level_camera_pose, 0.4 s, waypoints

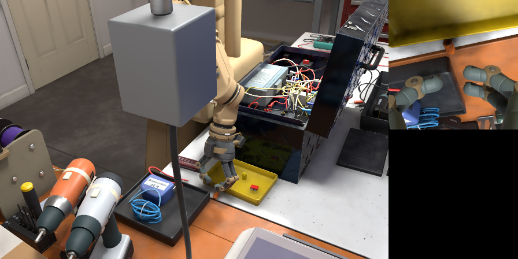R 16 604 679, -17 95 -27, 75 -5 -66, 19, tips 0 -17 108, 10 16 109, -10 16 109. Camera 647, -3 54 84, 100 5 0
R504651420483595473575495434019t500500500i500500500m500500500

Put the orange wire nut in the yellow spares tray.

R504661420483595473576495435020
